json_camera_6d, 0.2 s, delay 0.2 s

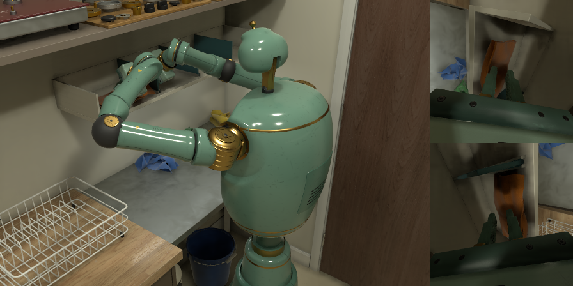R -256 -244 1599, -64 31 70, 49 87 6, 20. L -334 -181 1499, -60 27 75, -45 -89 -4, 18. Base. Camera 1919, -1 -88 -48
{"right": {"position": [-0.256, -0.244, 1.599], "rotation": [0.591, -0.387, 0.708, 0.493, 0.868, 0.063], "gripper": 0.020}, "left": {"position": [-0.334, -0.181, 1.499], "rotation": [-0.661, 0.365, -0.656, -0.453, -0.891, -0.040], "gripper": 0.018}, "base": [0.000, 0.000, 0.000]}

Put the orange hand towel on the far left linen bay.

{"right": {"position": [-0.273, -0.245, 1.624], "rotation": [0.573, -0.395, 0.718, 0.492, 0.867, 0.084], "gripper": 0.009}, "left": {"position": [-0.349, -0.189, 1.534], "rotation": [-0.621, 0.377, -0.687, -0.467, -0.882, -0.062], "gripper": 0.009}, "base": [0.000, 0.000, 0.000]}
